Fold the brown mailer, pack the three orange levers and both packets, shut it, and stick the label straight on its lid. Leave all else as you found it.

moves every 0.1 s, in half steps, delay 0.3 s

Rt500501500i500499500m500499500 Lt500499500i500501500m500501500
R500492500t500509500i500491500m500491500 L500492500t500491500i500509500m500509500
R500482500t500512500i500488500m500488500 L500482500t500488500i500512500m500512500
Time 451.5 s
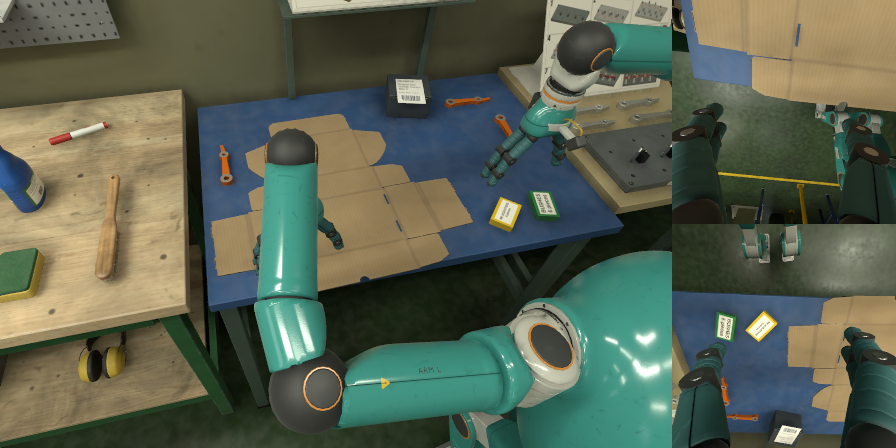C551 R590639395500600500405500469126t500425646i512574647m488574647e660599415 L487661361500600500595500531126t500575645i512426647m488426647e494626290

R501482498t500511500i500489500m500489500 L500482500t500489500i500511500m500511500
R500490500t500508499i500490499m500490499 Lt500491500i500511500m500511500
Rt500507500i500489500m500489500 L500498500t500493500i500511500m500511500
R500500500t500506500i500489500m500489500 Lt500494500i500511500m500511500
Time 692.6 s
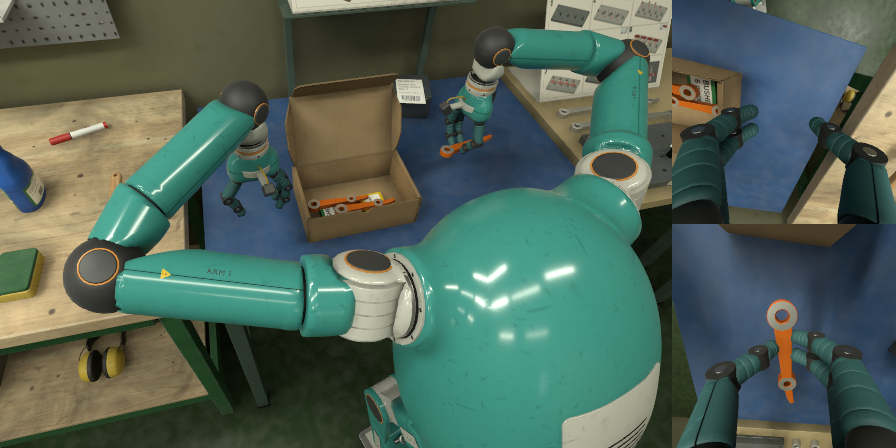C551 R573662435500600501459499591010t500487645i512514647m488514646e646616449 L465658386498600504410500457056t500537645i512464647m488463647e432615320

R411496439497492500500
R399498458497492500500
R391500472499492502500
R389502483502494501500
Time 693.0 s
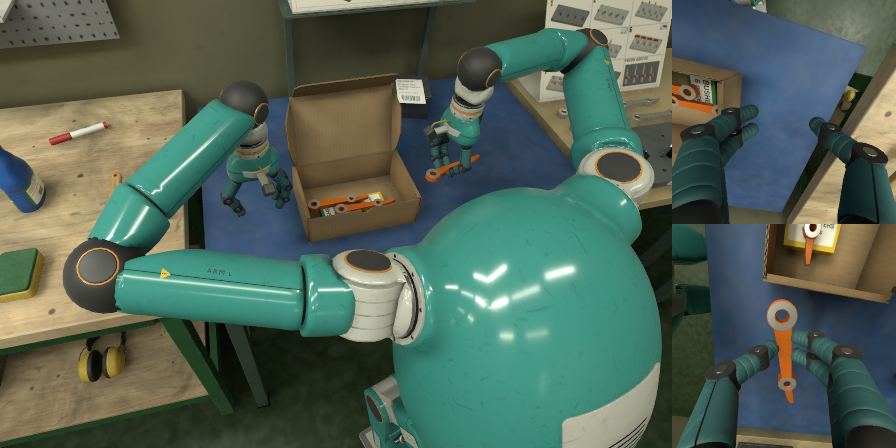C551 R561661415500600501454499589010t500487645i512514647m488514646e624613453 L465658386498600504410500457056t500537645i512464647m488463647e432615320

R390504492502496501500
R389506503
R393516514
R406536521499500502500
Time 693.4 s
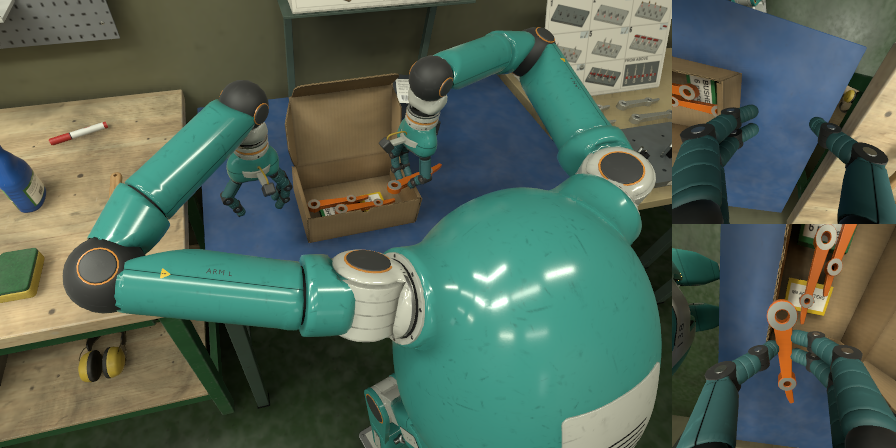C551 R538661408500600500450500587010t500487645i512514647m488514646e598613451 L465658386498600504410500457056t500537645i512464647m488463647e432615320

R429554524
R461566521
R488564516e499530504
R500550510
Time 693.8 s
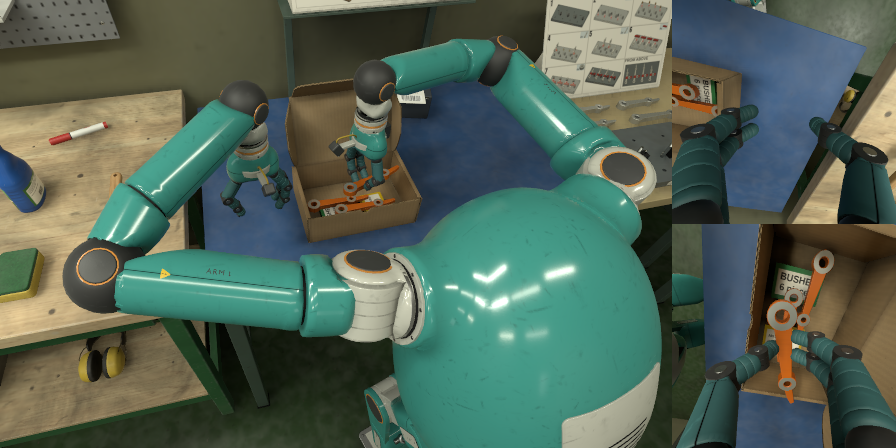C551 R516665410501600500449501586010t500487645i512514647m488514646e581616445 L465658386498600504410500457056t500537645i512464647m488463647e432615320

R501532506
hold
R500504500
hold
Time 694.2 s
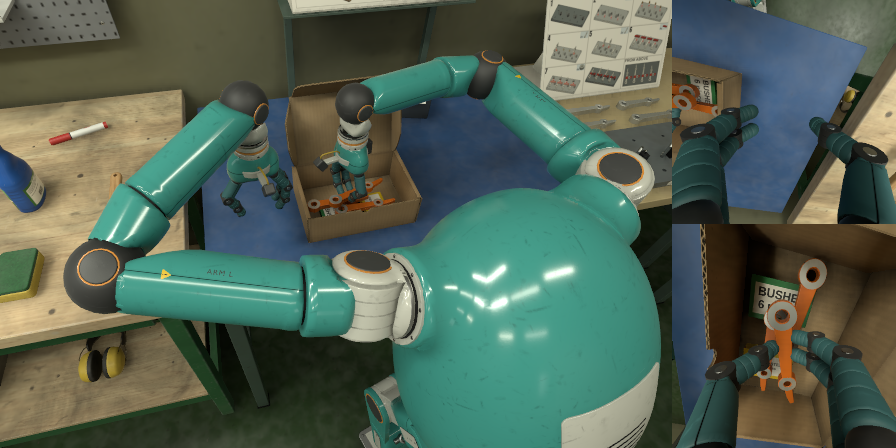C551 R511678413500600500449501586010t500487645i512514647m488514646e578623445 L465658386498600504410500457056t500537645i512464647m488463647e432615320

Rt500524488i500478490
Rt500515494i500486495m500487495
Rt500503499i500498499m500498499
Rt500499500i500501500m500501500
Rt500498500i500503500m500503500
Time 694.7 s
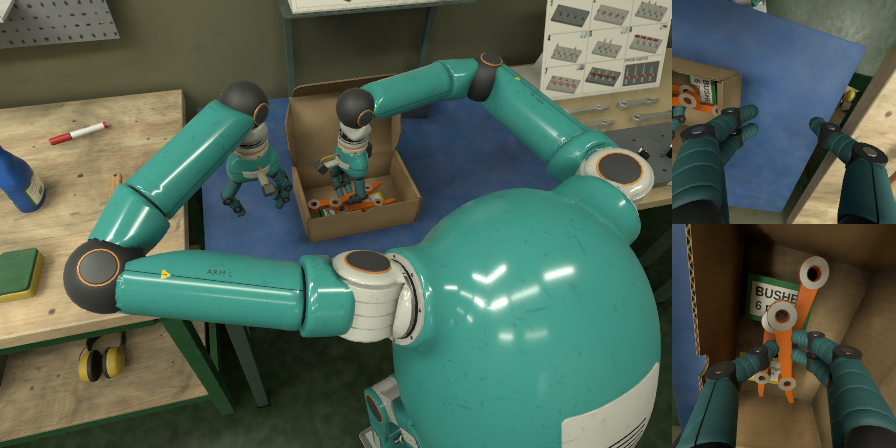C551 R511679413500600500449500586010t500487645i512514647m488514646e578624445 L465658386498600505410500457056t500537645i512464647m488463647e432615320

Rt500497500i500503500m500503500
Rt500494500i500506500m500506500
Rt500485500i500513500m500514500
Rt500480500i500518500m500519500
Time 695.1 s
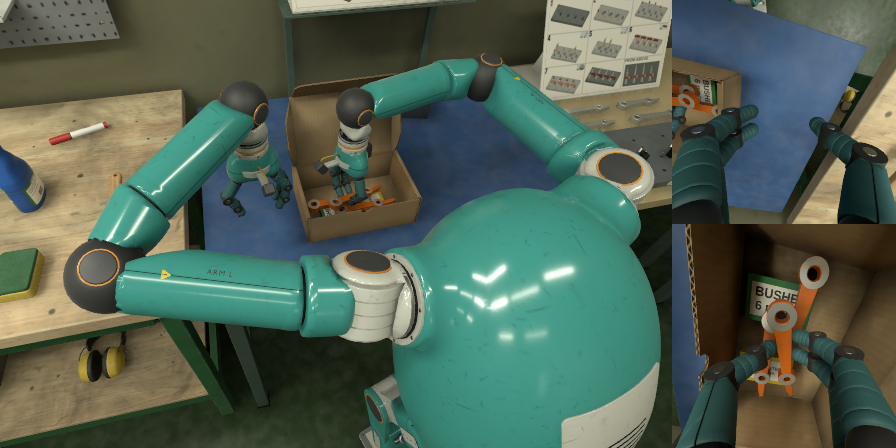C551 R511679413500600500449500586016t500483646i512517647m488516647e578624445 L465658386498600505410500457056t500537645i512464647m488463647e432615320

Rt500484500
hold
hold
hold
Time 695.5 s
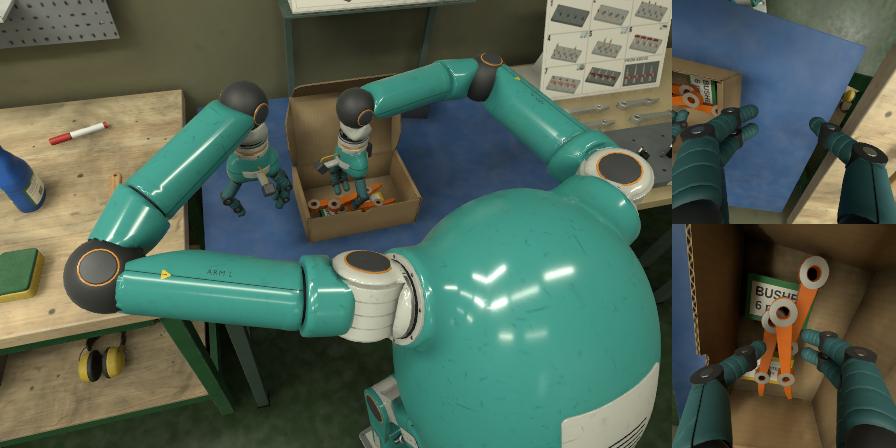C551 R511679413500600500449500586045t500468646i512530647m488530647e578624445 L465658386498600505410500457056t500537645i512464647m488463647e432615320

hold
R500498500
hold
R500498500
R502480497
R506434489
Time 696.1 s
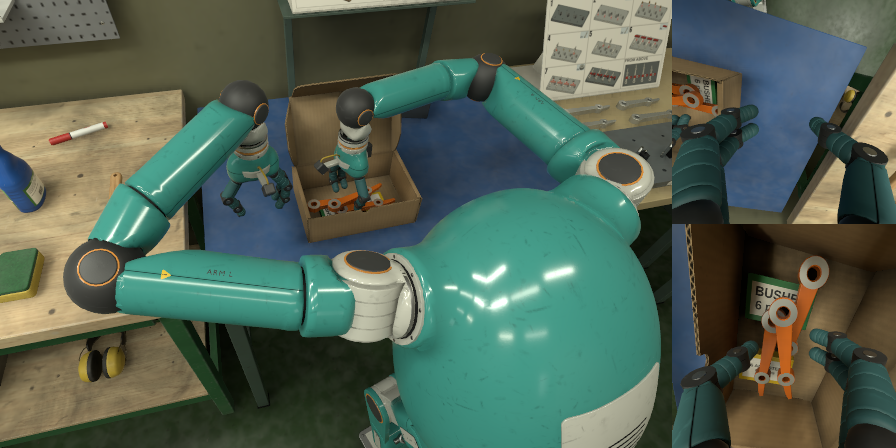C551 R511679413500600500449500586056t500463646i512536647m488536647e578623445 L465658386498600505410500457056t500537645i512464647m488463647e432615320

R523408483
R561424479
R599454480500498500500
R617476489500492500500
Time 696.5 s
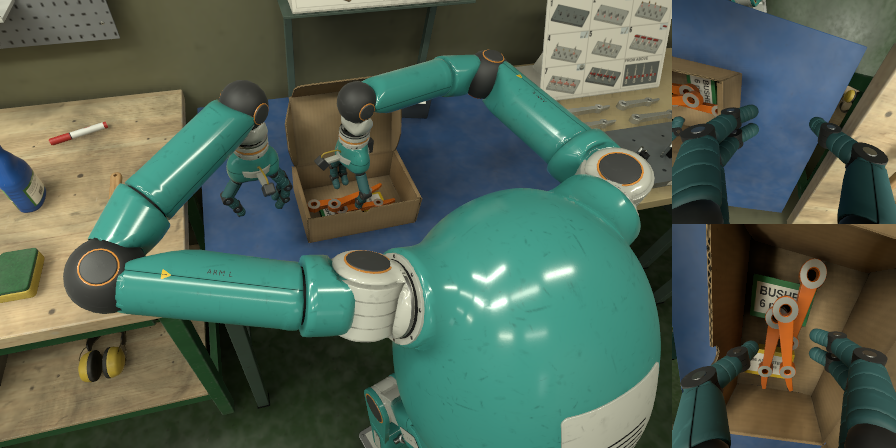C551 R511673412500600500449500586056t500463646i512536647m488536647e578620445 L465658387498600504410500457056t500537645i512464647m488463647e432615320

R622488498501482498500e596488529
R622496508501466498500
R622498518500452497500
R620502531501442496500
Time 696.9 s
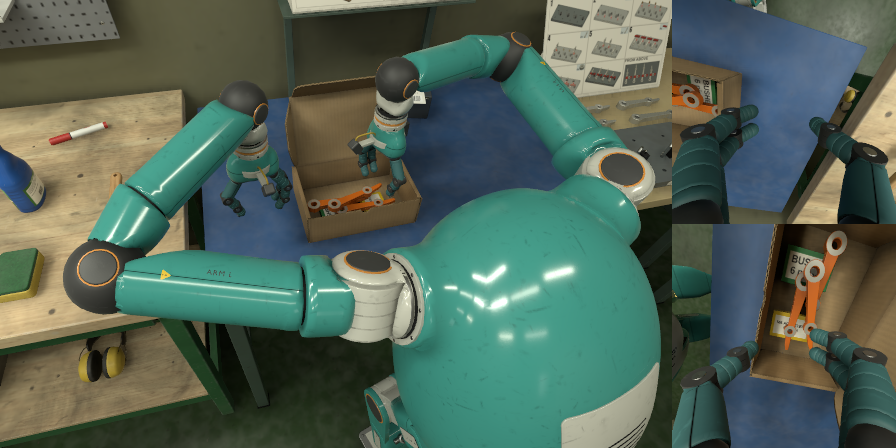C551 R529661408499600500447499585056t500463646i512536647m488536647e591614450 L465658386498600505410500457056t500537645i512464647m488463647e432615320

R614502545502434497500
R606500562502432497500
R598498573502432497500
R591496582504434495500
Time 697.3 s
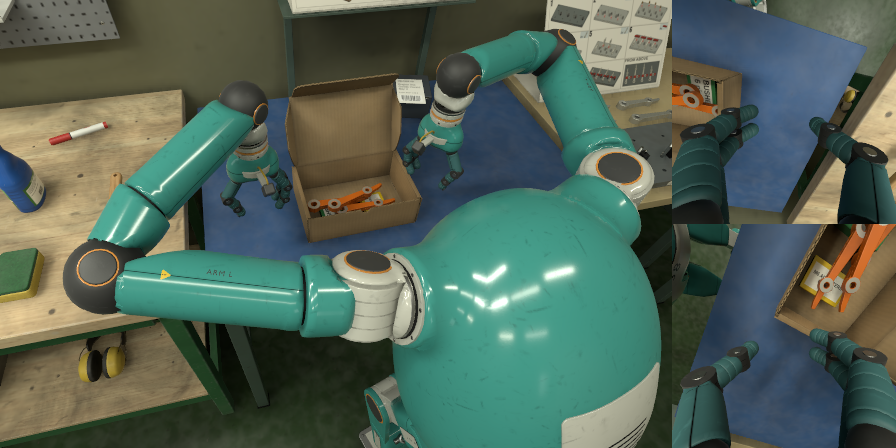C551 R558660413499600502419498558056t500463646i512536647m488536647e623616454 L465658386498600505410500457056t500537645i512464647m488463647e432615320

R585494586504434495500
R586494589504434498500
R586494589504432498500
R586494589504432498500
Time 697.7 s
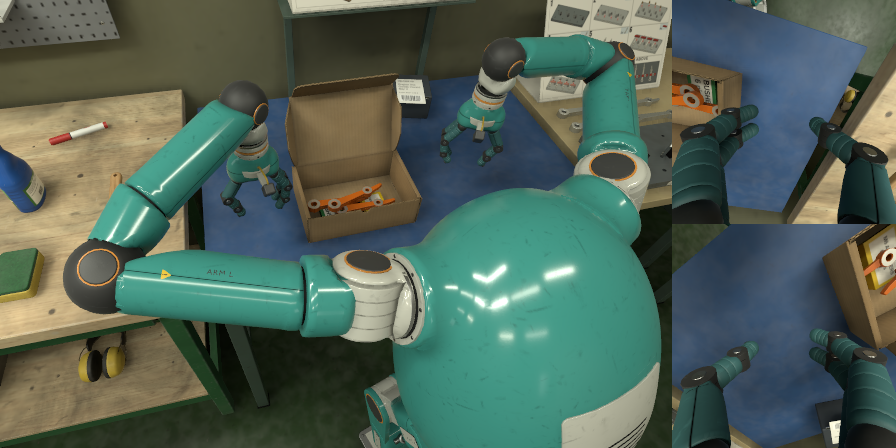C551 R579659430499600503401498513056t500463646i512536647m488536647e652619447 L465658386498600505410500457056t500537645i512464647m488463647e432615320

R571496575504442498500
R540498540502468497500
R510500510501490498500
hold
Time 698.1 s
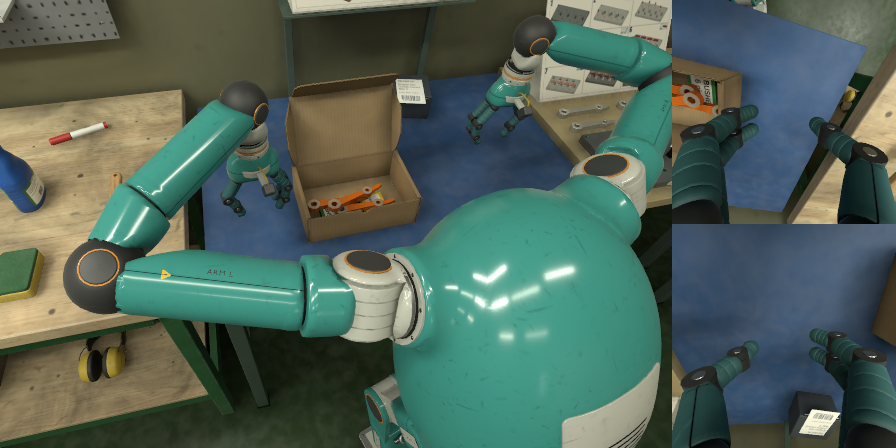C551 R597658449497600504406499465056t500463646i512536647m488536647e672616433 L465658386498600505410500457056t500537645i512464647m488463647e432615320

R498500499
B499501498
B493504488
B485508473
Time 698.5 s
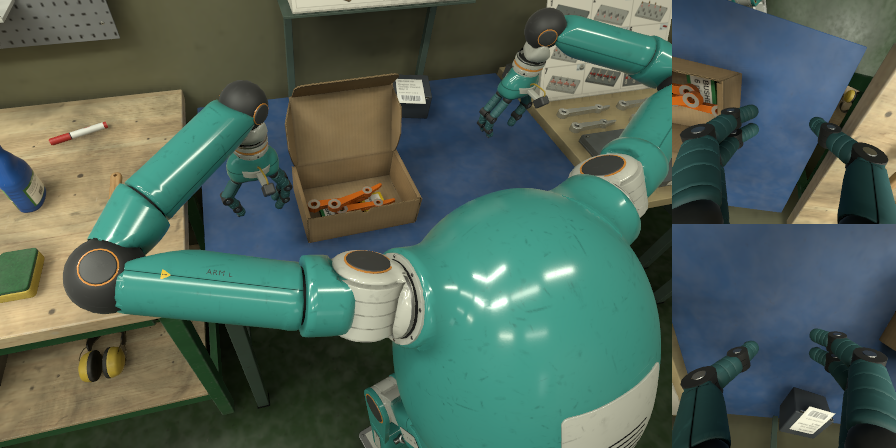C551 R600658452497600505410500457057t500463646i512536647m488536647e672615432 L465658386498600505410500457056t500537645i512464647m488463647e432615320

B476513458
B469518446
B464522436
B462524430
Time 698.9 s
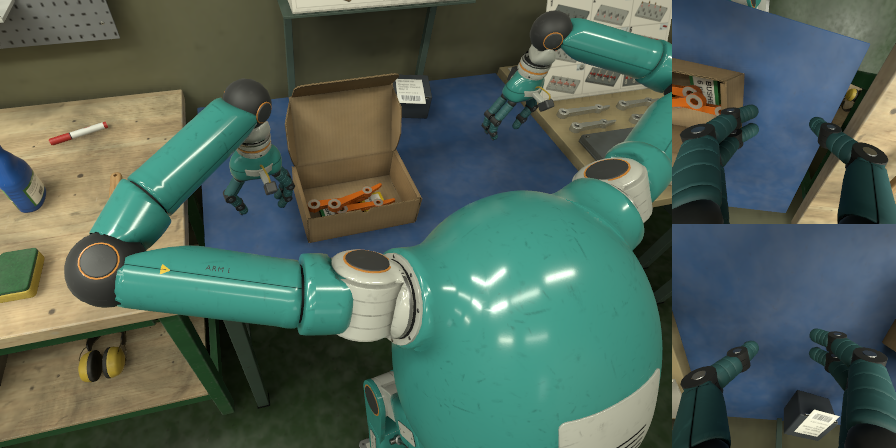C551 R604658448498600504408500461057t500463646i512536647m488536647e676615425 L467658388498600504408500460056t500537645i512464647m488463647e431615322

B461524429
B463523431
B466521437
B471518448
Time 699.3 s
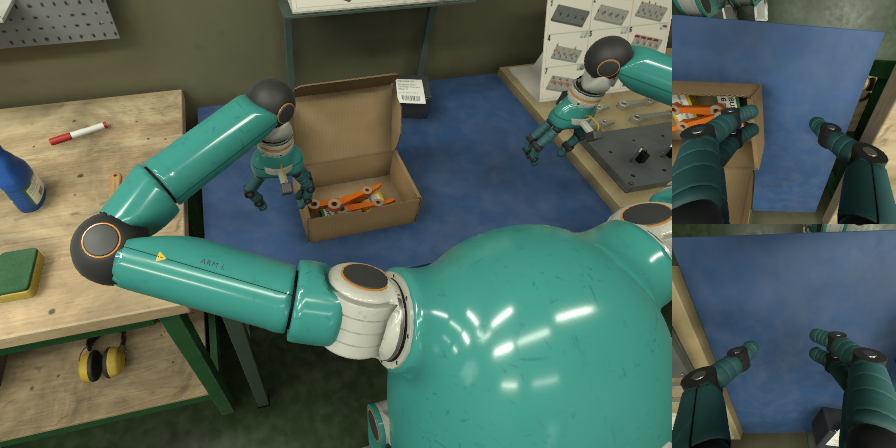C551 R623658423498600505402500478057t500463646i512536647m488536647e689615387 L477658388499600505403500477056t500537645i512464647m488463647e430615331

B478513460
B486508475
B495503490
hold
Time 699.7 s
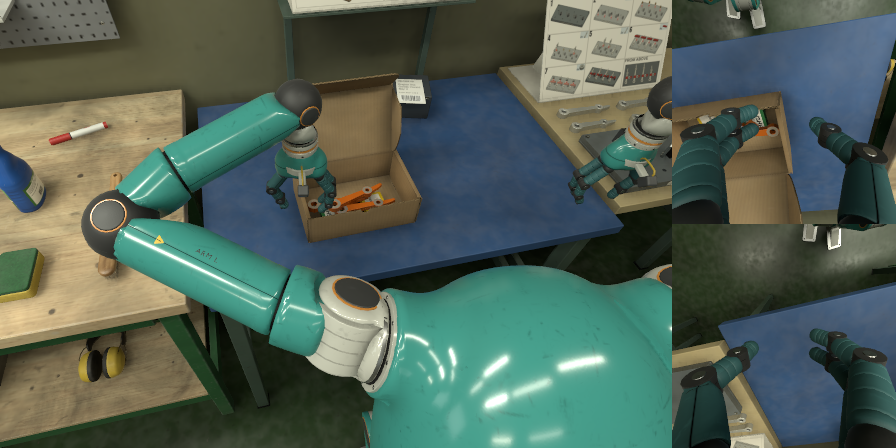C551 R637658392499600506400500498057t500463646i512536647m488536647e695615342 L488658388500600505400500497056t500537645i512464647m488463647e430615342

hold
hold
hold
hold
